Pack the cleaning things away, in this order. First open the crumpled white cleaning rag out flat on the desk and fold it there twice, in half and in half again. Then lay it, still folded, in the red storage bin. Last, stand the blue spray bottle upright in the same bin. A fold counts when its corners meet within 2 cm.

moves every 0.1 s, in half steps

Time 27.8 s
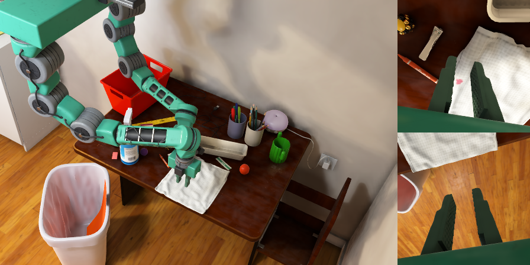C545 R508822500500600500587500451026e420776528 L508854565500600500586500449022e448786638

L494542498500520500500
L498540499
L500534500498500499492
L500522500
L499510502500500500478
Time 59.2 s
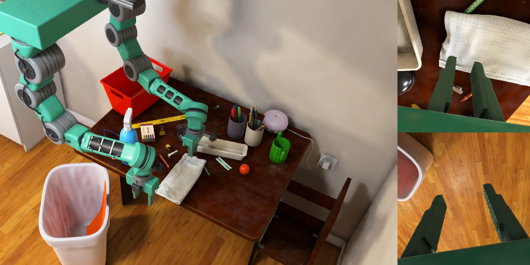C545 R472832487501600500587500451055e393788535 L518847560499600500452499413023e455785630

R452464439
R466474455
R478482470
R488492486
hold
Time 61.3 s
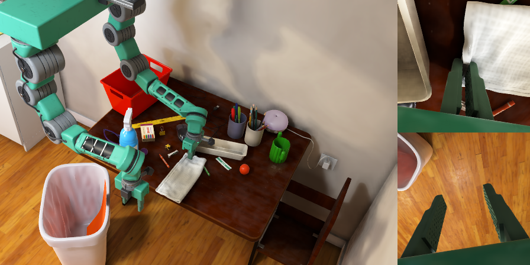C545 R464826476500600500587500451055e392786534 L517864569496600494452493413007e450788636

hold
hold
hold
hold
L494486501
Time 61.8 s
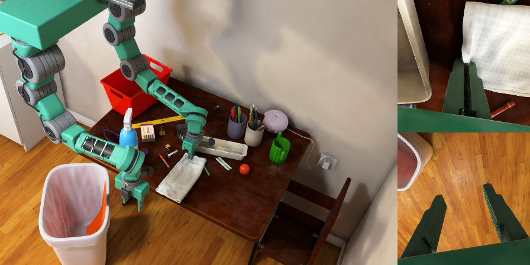C545 R464826476500600500587500451055e392786534 L517864569496600494452493413004e450788636

L491464495
L486446479504500498500
L482444468508500496500
L484454469509500495500
L487470477
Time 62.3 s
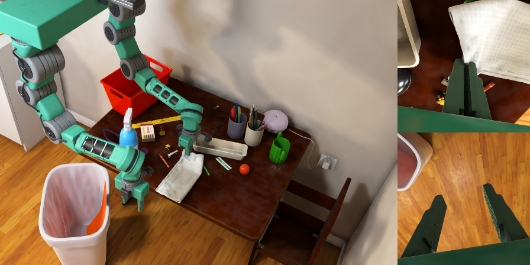C545 R464826476500600500587500451055e392786534 L514852564499600498452498413004e450787635

L493486489504500498500
L498494496
hold
hold
hold
L495484491504498498500
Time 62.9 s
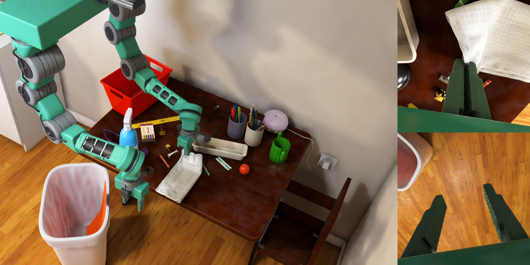C545 R464826477500600500587500451055e392786534 L513850562500600500452500412004e451786634

L489468476509498495500
L482462458516500492500
L476466447520500491500
L470480438519498489500
L466498437517498491500
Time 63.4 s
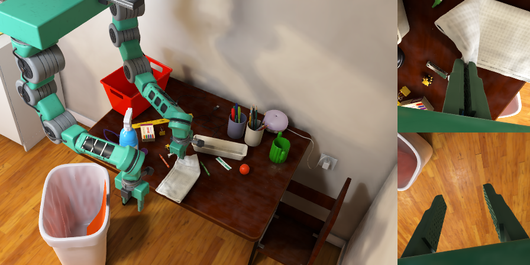C545 R464826476500600500587500451055e392786534 L507842551507599513453515413004e455783624

L465512439516500492500
L469516437513502493500
L469524442513500493500
L471528446511500493500
L473530450509500495500
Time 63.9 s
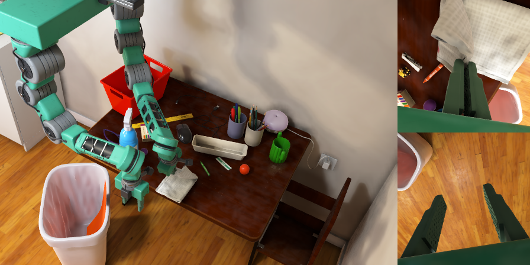C545 R464826476500600500587500451055e392786534 L498848534515595528455531416004e457778607

L476530456509500495500
L480526464507500495500
L486520473505500497500
L493512487
R500500500
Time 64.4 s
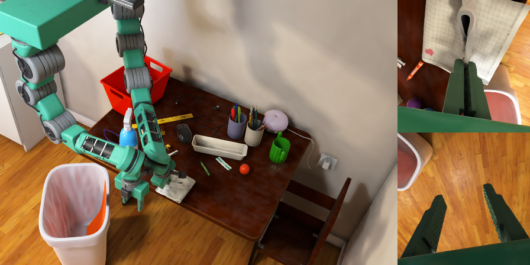C545 R464826476500600500587500451055e392786534 L494854527517593533456537418004e458774595

L500500500
hold
hold
L493508492504508501500
L487518487509518502500
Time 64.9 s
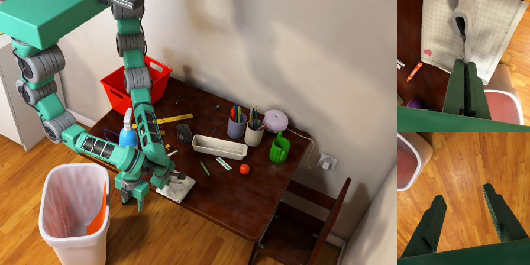C545 R464826477500600500587500451055e392786534 L493855526518592534453539421004e457774594

L484520485509520502500
L489516488507516501500
L494508495
L497502498502502501516
hold
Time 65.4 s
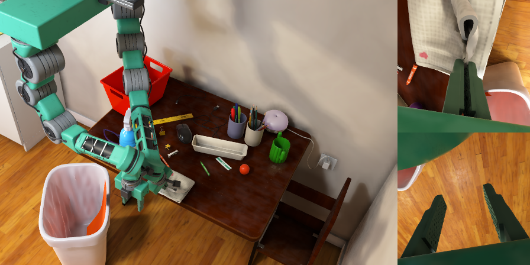C545 R464826476500600500587500451055e392786534 L491858524520591537445542427004e457771588

L502500501500500500500
hold
L500500500
hold
L500502497499500502500
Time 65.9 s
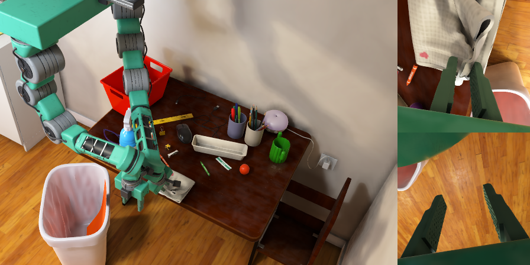C545 R464826476500600500587500451055e392786534 L491858524521591537445542427020e457771588

L497506485487498507500
L492510471473496512500
L492512465466494517500
L492508465466492517500
L494484469468490515500
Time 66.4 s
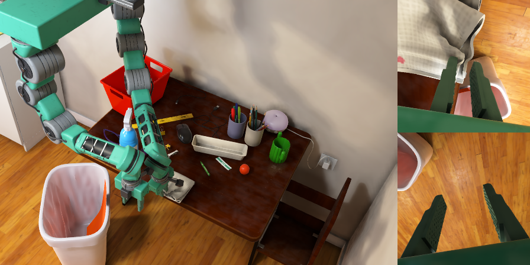C545 R464826476500600500587500451055e392786534 L489859516508599514446516418020e458776595

L498458480472490513503
L516438500478490511500
L536428513487492507506
L557428525493496505500
L572430532499498502503
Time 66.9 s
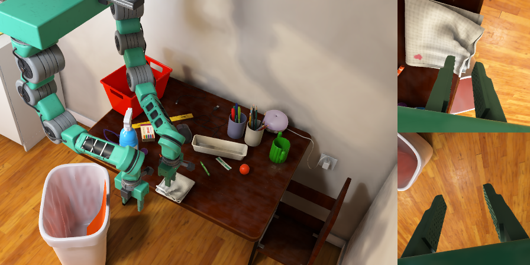C545 R463826476500600500587500451055e392786534 L496844517500600499451500413026e459779605

L577436535
L568444534
Re500502500 L550458524e519480502
Re499494502 L535470517e510486497
L517486508
